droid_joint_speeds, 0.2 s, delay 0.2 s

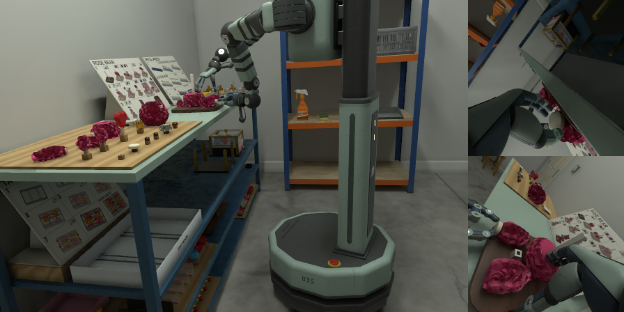R joints 100 7 9 46 -40 -34 -48, 640 -83 864, 5 10 -99, 33 94 11, 81, tips 13 -10 103, 18 89 104, 3 90 105, -11 90 102. L joints 88 -17 26 93 30 94 -87, 526 -15 817, 95 32 -1, -32 95 0, 31, tips 12 -17 104, 20 -61 106, 5 -61 105, -8 -34 54. Torso joints 706. Base. Camera -397 1315 1026, 52 -80 -28, -85 -53 -7

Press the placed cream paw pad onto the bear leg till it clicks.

[0.00, 0.00, 0.00, 0.00, 0.00, 0.00, 0.00, 0.00, 0.000, 0.000, 0.000, 0.000, 0.000, 0.000, 0.000, 0.000, 0.000, 0.000, 0.000, 0.000, 0.00, 0.00, 0.01, 0.01, 0.00, 0.01, -0.01, 0.67, 0.001, -0.017, 0.000, 0.000, 0.023, 0.000, 0.000, 0.017, 0.000, 0.000, 0.000, 0.000, 0.000, 0.000, 0.000, 0.00]
